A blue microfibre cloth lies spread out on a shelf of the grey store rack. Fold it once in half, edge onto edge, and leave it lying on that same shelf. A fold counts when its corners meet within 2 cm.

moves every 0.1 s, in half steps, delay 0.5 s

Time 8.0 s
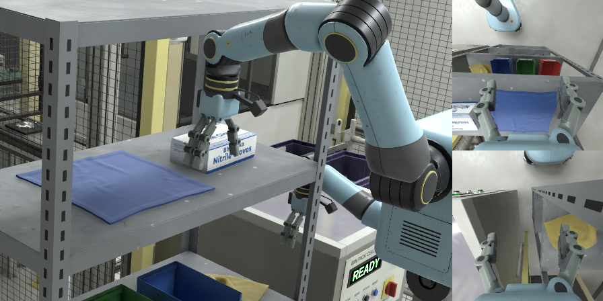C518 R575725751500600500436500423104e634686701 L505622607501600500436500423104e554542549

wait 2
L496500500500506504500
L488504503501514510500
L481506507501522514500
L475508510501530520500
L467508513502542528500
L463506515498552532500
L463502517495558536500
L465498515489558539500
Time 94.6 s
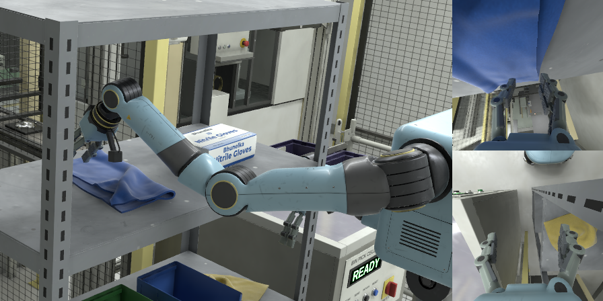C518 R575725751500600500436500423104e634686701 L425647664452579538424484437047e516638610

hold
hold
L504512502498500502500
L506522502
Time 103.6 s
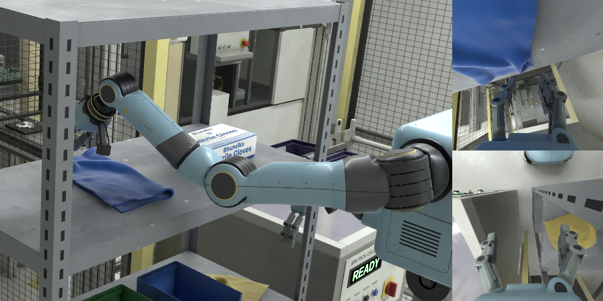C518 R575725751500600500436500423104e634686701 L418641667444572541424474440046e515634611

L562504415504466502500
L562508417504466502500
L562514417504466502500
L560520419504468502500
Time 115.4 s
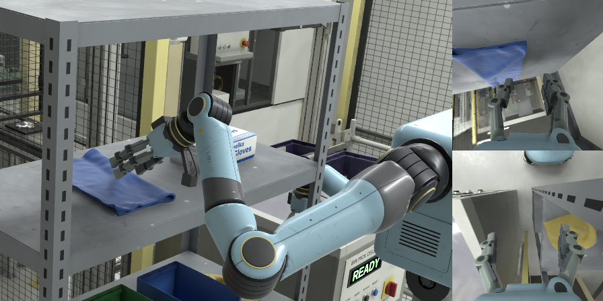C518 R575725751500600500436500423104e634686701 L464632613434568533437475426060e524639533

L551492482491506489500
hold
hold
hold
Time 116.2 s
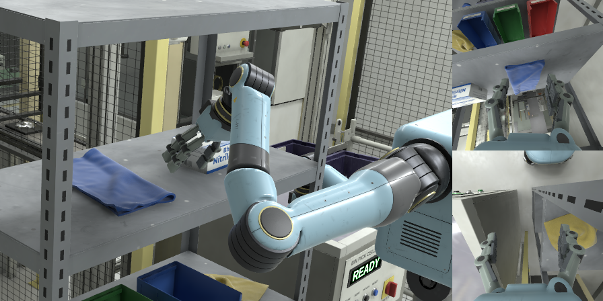C518 R575725751500600500436500423104e634686701 L491625607452582530426481435070e525624526

hold
hold
hold
hold
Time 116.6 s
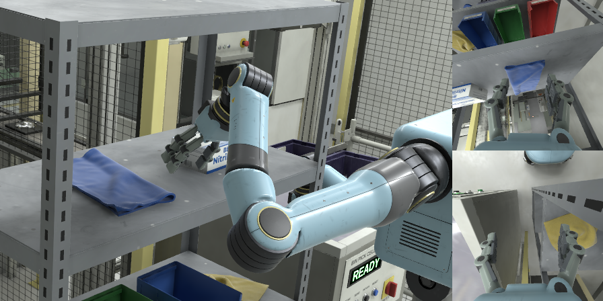C518 R575725751500600500436500423104e634686701 L490625607453583530426481436070e525624526

hold
hold
hold
hold
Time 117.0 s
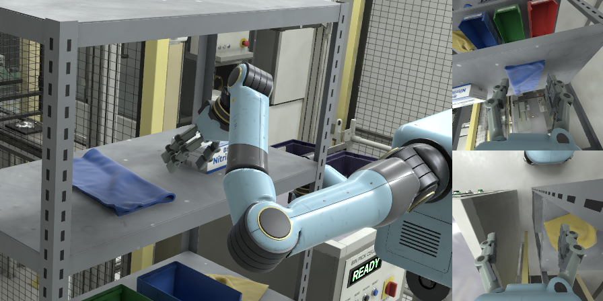C518 R575725751500600500436500423104e634686701 L490625607453583530426481436070e525624526

hold
hold
hold
hold
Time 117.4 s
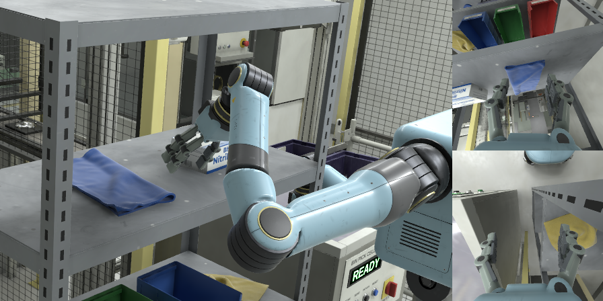C518 R575725751500600500436500423104e634686701 L491625607453583530426481436070e525624526

done
